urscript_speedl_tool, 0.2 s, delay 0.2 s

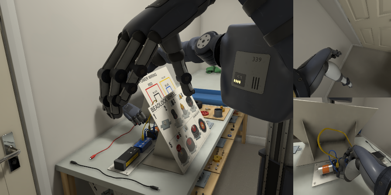R -29 506 1152, 54 83 16, 46 -13 -88, 12, tips 17 27 106, 17 66 107, 7 43 74, -10 41 66, -21 39 60. L 3 98 311, 0 100 0, 89 0 45, 96, tips 15 12 123, 21 -106 124, 4 -106 125, -13 -107 122, -28 -104 102. Camera 600, -1 31 95, 100 4 0

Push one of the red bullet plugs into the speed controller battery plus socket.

speedl(in_tool([0.010, -0.016, -0.021, 0.17, -0.16, -0.68]), a=5) # right
rq_move(223) # right
set_thumb([0.000, 0.000, 0.000]) # right
set_index([0.000, 0.000, 0.000]) # right
set_middle([0.000, 0.000, 0.000]) # right
set_ring([0.000, 0.000, 0.000]) # right
set_little([0.000, 0.000, 0.000]) # right
speedl(in_tool([0.000, 0.000, 0.000, 0.00, 0.00, 0.00]), a=5) # left
rq_move(0) # left
set_thumb([0.000, 0.000, 0.000]) # left
set_index([0.000, 0.000, 0.000]) # left
set_middle([0.000, 0.000, 0.000]) # left
set_ring([0.000, 0.000, 0.000]) # left
set_little([0.000, 0.000, 0.000]) # left
